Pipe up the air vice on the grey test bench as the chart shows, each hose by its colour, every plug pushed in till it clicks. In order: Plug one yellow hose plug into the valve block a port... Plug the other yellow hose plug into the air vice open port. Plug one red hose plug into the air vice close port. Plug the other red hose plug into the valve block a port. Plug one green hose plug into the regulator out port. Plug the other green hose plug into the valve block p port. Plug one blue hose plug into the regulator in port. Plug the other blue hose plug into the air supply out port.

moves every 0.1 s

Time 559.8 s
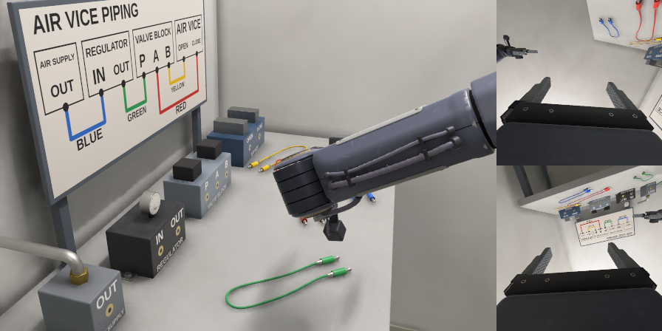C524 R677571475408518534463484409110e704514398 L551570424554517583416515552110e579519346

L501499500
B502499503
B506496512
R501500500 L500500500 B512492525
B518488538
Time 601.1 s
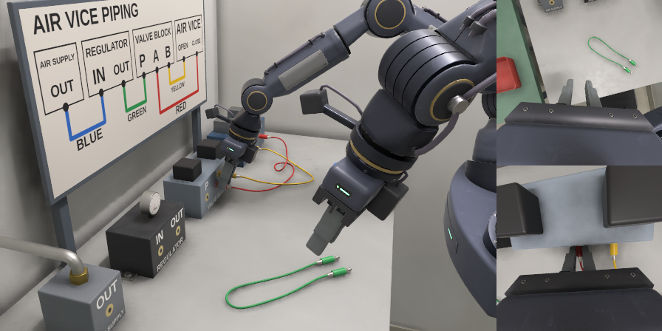C524 R486618488467594499530511595011e571519490 L523575364468592523559500580023e608479359

R503498500500500502500
R504498499
R503498499500500500500
R503498499
hold
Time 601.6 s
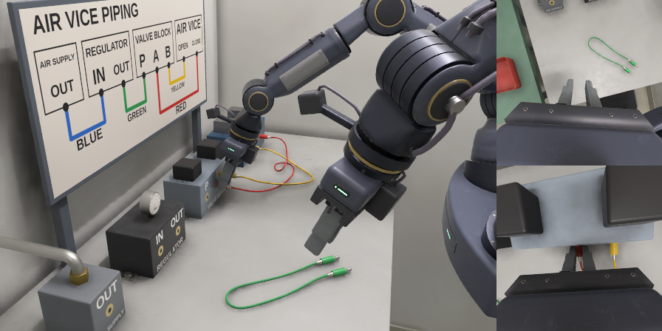C524 R486618488466594500530511595011e571518490 L523575365469592523559500581023e608479359

R503498500500500500513
hold
hold
hold
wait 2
R501500500
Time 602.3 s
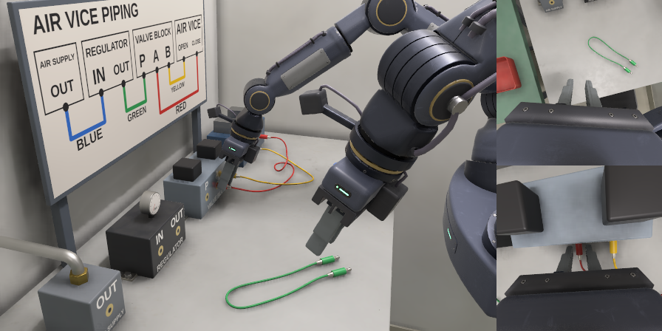C524 R487618488466594500530511595024e572517489 L523575364468592523559500581023e608479359

R501500500
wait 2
R504494500 L502501505500504500500
R508486499 L504504511500510499500
R516475500 L507508521500519499500
R524468504500499500500 L508512529499526500500
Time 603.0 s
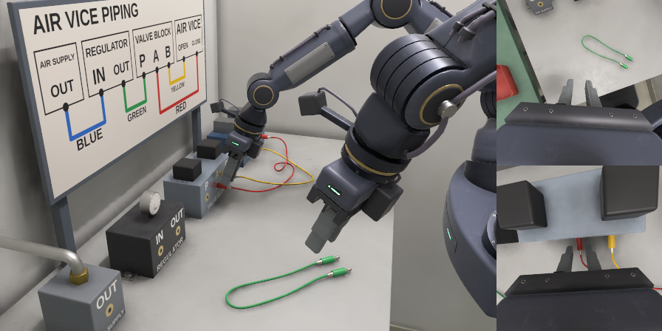C524 R490613488466594500530511595024e575512489 L524577369473592527570499571023e606480358

R535468514501498500500 L510515534499531500500
R543473523501497500500 L511516537499534499500
R550477532502496500500 L512517539499536499500
R554480537502495500500 L511516539499537500500
R556481539502494500500 L512517538499536500500
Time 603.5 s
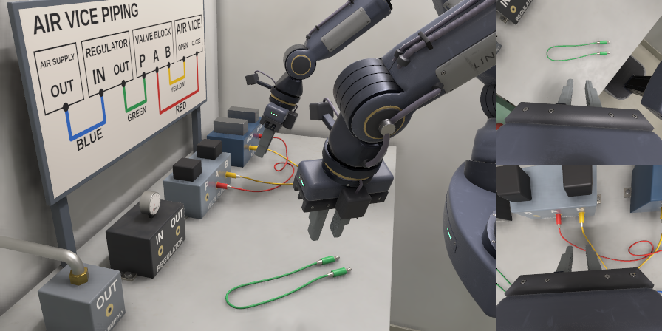C524 R512599500465594500524509597024e593495499 L529586387493593536598500519023e594483355

R557481540502495501500 L511517538499537500500
R555481539502495501500 L511517537499536500500e465514497
R555482539502495500500 L511517536499537501500e463516499
R557481541502495500500 L511517536499537501500
R556481540502495500500 L511516536499536501500
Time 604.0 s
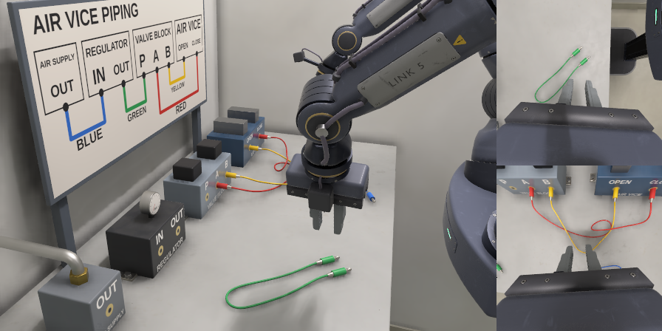C524 R540590519463593500515506599024e621484511 L534595406516594531589500455023e576490355

R557481540503495500500 L510517536499537501500
R554482538503495500500 L510518534499536501500
R554482538502495501500 L508520531499533502500
R553482538502495501500 L507522526500527501500
R552482536502495500500 L505525518500519501500
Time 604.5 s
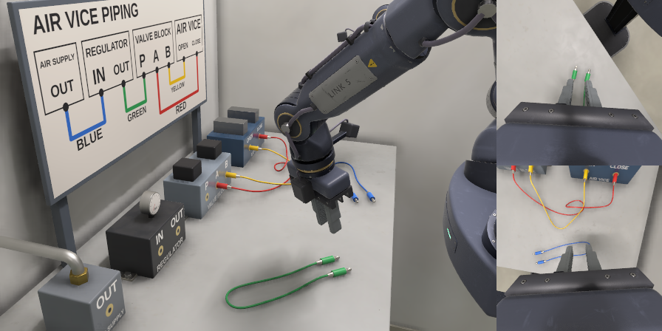C524 R568580539461592500506502600024e648481511 L539605423529595515547500412023e557500365

R548483533502496500500 L504527511500512501500
R535488525501497500500 L502522505500505501500
R523492516501498500500 L501515501
R510496507 L500507499
R504498502
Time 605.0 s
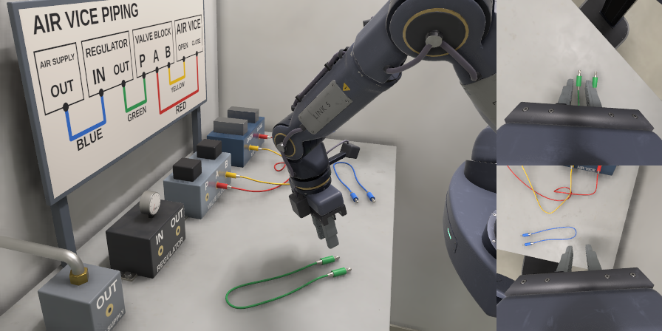C524 R584575551461592501501500600024e657480506 L539615426530595512537500407023e550506369

R501500500500500500500
hold
hold
L501508500500501500500
L500516500
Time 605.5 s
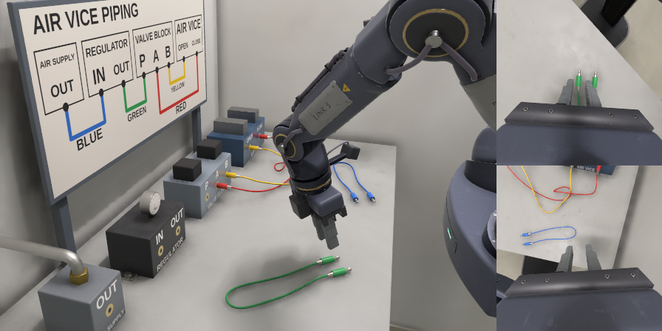C524 R584575551461592500501500600024e657480506 L539616426529595511537500407023e549506369

L500520500500501500500
L500519499
L501516499
L501512499
L500507500
